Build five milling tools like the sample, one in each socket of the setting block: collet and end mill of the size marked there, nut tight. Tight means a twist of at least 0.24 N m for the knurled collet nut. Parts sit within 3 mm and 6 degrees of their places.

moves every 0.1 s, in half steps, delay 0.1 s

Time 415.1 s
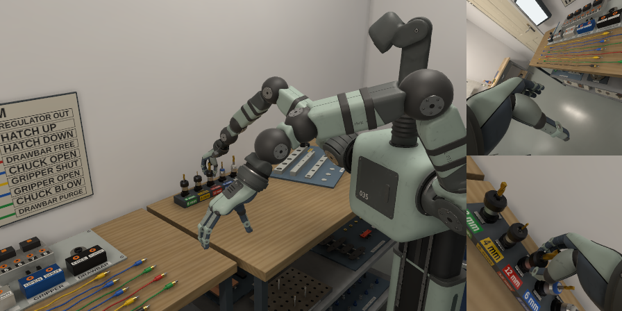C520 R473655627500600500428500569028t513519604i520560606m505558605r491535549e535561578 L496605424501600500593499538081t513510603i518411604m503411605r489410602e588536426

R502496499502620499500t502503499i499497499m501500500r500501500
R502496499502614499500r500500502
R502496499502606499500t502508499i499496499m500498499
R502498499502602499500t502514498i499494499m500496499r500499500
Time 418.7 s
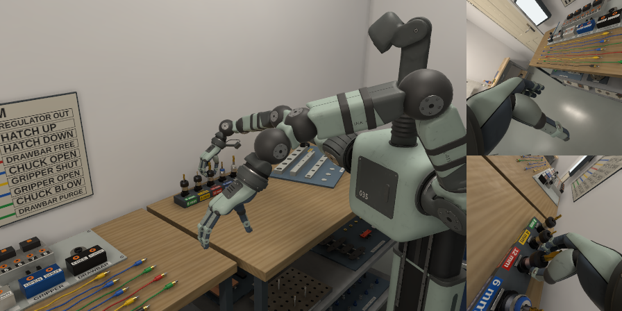C520 R472656628500600500414500450027t512520604i520560605m505558604r492534554e545591599 L496605424501600500593499538081t513510603i518411604m503411605r489410602e588536426

R504494495500570500500t504527490i498484495
R503494498500590500500t504521494i498488497m499491497r500500498
R503494498500608500500t504515496i499492498m499494498r500500498
R503494498502616499500t504513497i499493499m500495499r500500498e476428433
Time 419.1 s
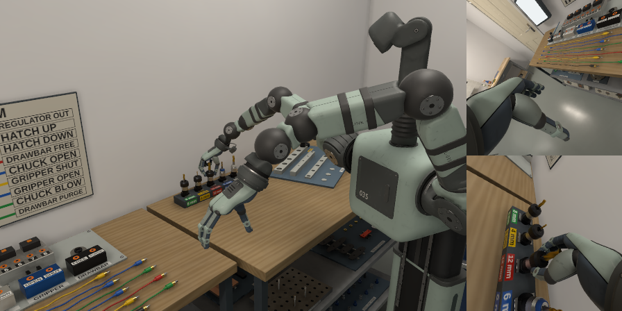C520 R472656627499600500400499503026t511520604i520559605m505558604r492534552e541572591 L496605424501600500593499538081t513510603i518411604m503411605r489410602e588536426

R503496498501618497500t504510498i499494499m500497500r500500498
R503496498501618497500t503507499i499495499m500498500r500501498
R502496499503618498500t503504499i499496499r500501498
R502496499503620498500m500498499
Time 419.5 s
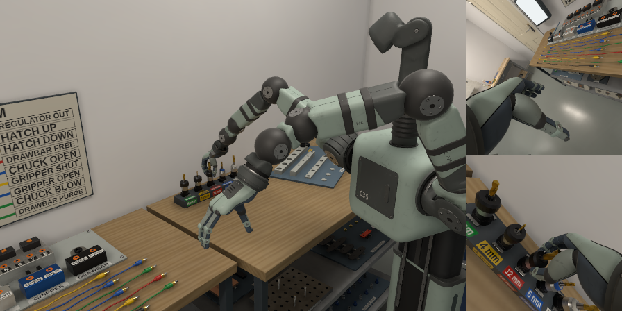C520 R473655628500600500436500577028t513519604i520560605m505559605r492535549e535561578 L496605424501600500593499538081t513510603i518411604m503411605r489410602e588536426

R501496497502616499500t502505499r500501500
R501496497500612500500t502509498i499495499m500498499
R502496499502606499500t503515497i499492499m500496499r500501500
R503498501502598499500t503517496i499491498m500494498r500500499
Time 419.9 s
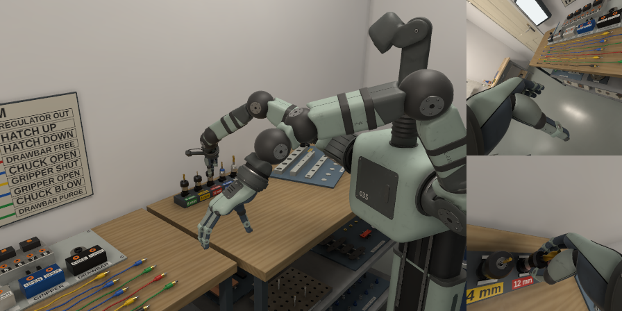C520 R472655628501600501510499599028t513518604i520559605m505558604r492536549e523571567 L496605424501600500593499538081t513510603i518411604m503411605r489410602e588536426

R502498499500584500500r500500499
R503498498499560503500t502508498i500496499m500498499
R503498498501534502500t501500500i500501500m500501500r500500501
R505498497500514500500t501499500i500501500m500501500
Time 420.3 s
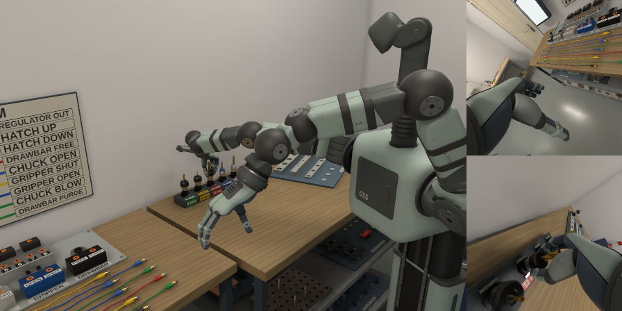C520 R472655627501600501558499581028t511518604i520559605m505558604r492536548e515595563 L496605424501600500593499538081t513510603i518411604m503411605r489410602e588536426

Rt502499500i500502500m500501500
R505498497498502501500m500501500
Rt501499500i500502500m500502500
Rt501496500i500506500m500506500
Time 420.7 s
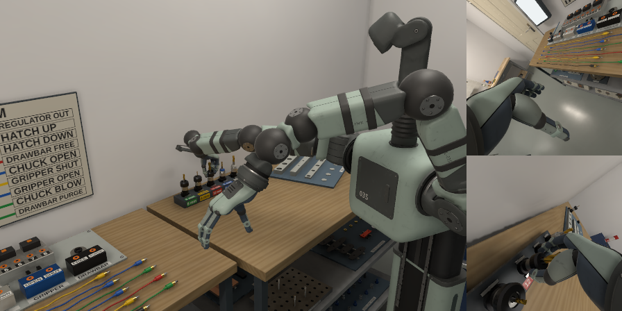C520 R472655627501600501561499579032t512516604i520561605m505560604r492536549e515598564 L496605424501600500593499538081t513510603i518411604m503411605r489410602e588536426

Rt501495500r500499503
Rt501497500m500504501r500498505
R503498498500496500500t500499500r500499505
R503498498498472501500
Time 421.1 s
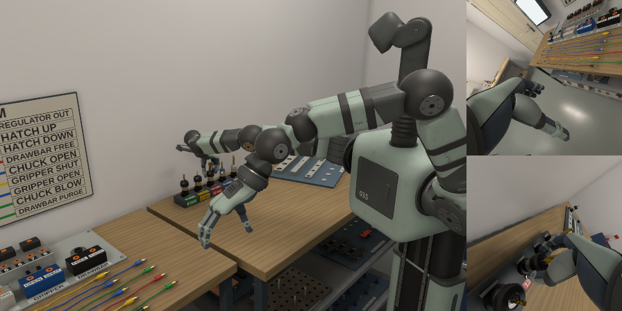C520 R472655628501600500561499579041t513512604i520566605m505566605r492534552e515598564 L496605424501600500593499538081t513510603i518411604m503411605r489410602e588536426

R503498498498444501500r500500502
R504494495500422500500e528374514
R507494496502412499500
R507496496501404502500
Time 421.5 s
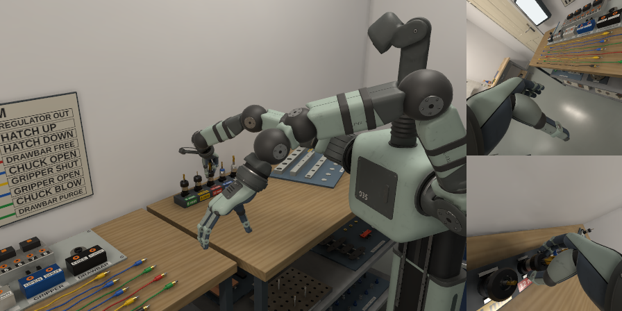C520 R472655628501600500523500597042t513512604i520566605m505566605r492534555e518582565 L496605424501600500593499538081t513510603i518411604m503411605r489410602e588536426

R503498498499394503500
R503500496499384503500
R503500498499382503500
R503498498499382503500
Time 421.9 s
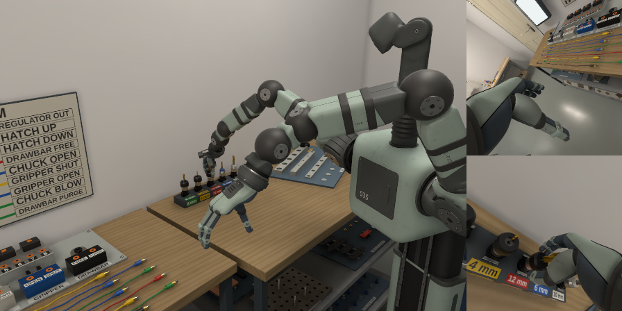C520 R472655627500600501447500585042t513512604i520566605m505566605r492534555e532564575 L496605424501600500593499538081t513510603i518411604m503411605r489410602e588536426

R504498500499382503500
R503498501499380503500
R501498502500380500500
R503498501500386500500t500503500i500497500m500496500
